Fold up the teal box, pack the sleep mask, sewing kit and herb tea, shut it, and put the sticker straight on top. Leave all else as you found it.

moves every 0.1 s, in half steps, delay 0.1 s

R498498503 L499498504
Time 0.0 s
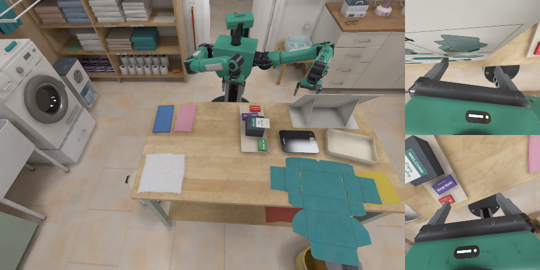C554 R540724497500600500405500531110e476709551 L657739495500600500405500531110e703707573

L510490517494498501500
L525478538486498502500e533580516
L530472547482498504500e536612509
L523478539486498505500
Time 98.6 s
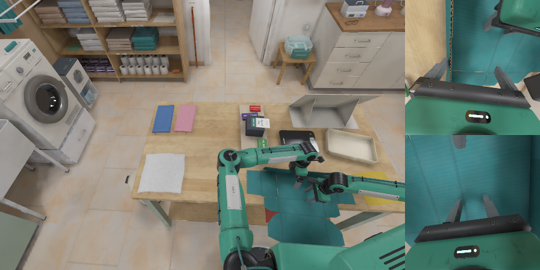C554 R629775344474596504514500599050e724695307 L610758365497598481487481403110e522696356

L503496527487500501500e523498499
L502496524487500501500
L502498521486500502500
L500500517489500502500
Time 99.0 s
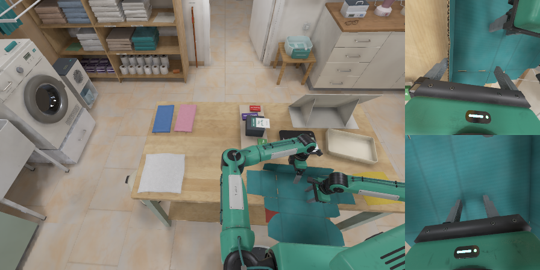C554 R629775344474596504514500599050e724694307 L611758370496596471487471405110e527696356

L501500513490500500500
hold
hold
L498498499
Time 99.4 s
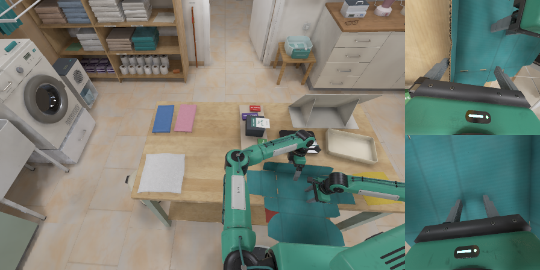C554 R629775344474596504514500599050e724694307 L612758373495594465487465407110e529697356

hold
hold
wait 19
R503500500500500500500 L494464508511498491500
R509484501500500503500 L486434512523494482500
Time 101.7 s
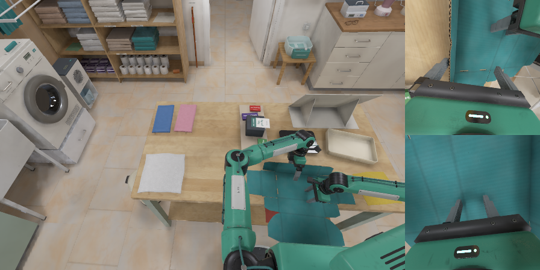C554 R629775344474596504514500599050e725694307 L612757373496594466487466407110e526696356

R521482505501500508500 L468440499518486479500
R534488505502500514500 L458470477507478480500e406498496
R544494507503500517500 L450492466499474482500e402514488
R547496510504500518500 L448502462494472481500e401524480
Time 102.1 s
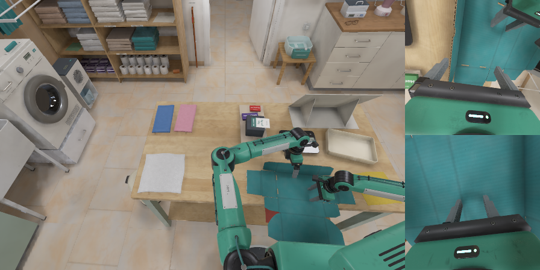C554 R635773346467594504514500599050e731693297 L605747372513597478495478403110e506693356

R545496510504500518500 L445506460491470481500
R543498509501500518500 L443506459491468481500
R545498510501500518500 L444504462491470481500
R546496511503500517500 L445504463493470480500
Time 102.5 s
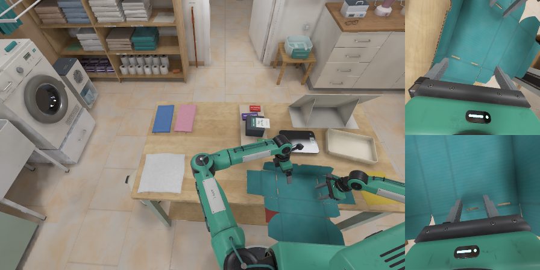C554 R645773348454589506514500599050e737692286 L594748364531592478514473405110e484699349

R545496510503500517500 L447504461493470480500
R543496512503500517500 L445504460494470481500
R539498518501500516500 L444504462493470483500
R536500526501500513500 L443504463491470481500
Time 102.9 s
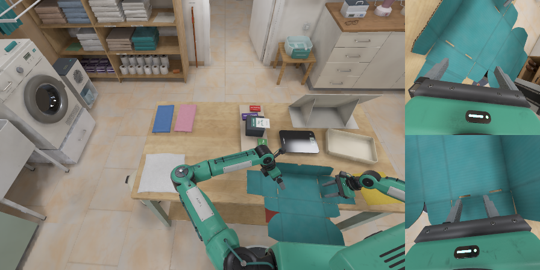C554 R655772351444582508514500599050e740693278 L583749356548586483530465411110e464704337

R534500532503500510500 L444504464493470480500e416508429
R530502534502500507500 L447506464493470480500
R525506533501500506500e493508517 L457512457487474481500
R520510527501500506500e491506519 L469520450480480480500
